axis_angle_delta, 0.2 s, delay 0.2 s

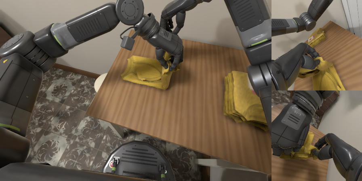R 560 -71 178, -3 -12 -99, 27 95 -13, 1, tips 17 41 123, 21 57 126, 4 56 125, -12 51 122, -27 53 109. L 439 -70 142, 0 -19 -98, 15 97 -19, 0, tips 16 -41 123, 22 -56 126, 4 -56 125, -13 -50 121, -27 -52 110. Base. Camera 140 8 478, 49 7 -87, 12 -99 -2

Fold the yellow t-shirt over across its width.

right position: 0.7 3.8 -1.5; rotation: -1.00 0.09 -0.02 1.2; gripper: 0.0; thumb: 0.0 1.2 -0.4; index: -0.1 -0.9 -0.3; middle: 0.0 -0.4 -0.2; ring: 0.0 0.0 0.0; little: 0.0 0.0 0.0
left position: 0.6 3.3 -0.9; rotation: -0.93 0.33 -0.15 2.2; thumb: 0.2 -1.3 -0.5; index: -0.2 1.0 -0.4; middle: 0.0 0.5 -0.2; ring: 0.0 -0.1 0.0; little: 0.0 0.0 0.0
base: 0.0 0.0 0.0
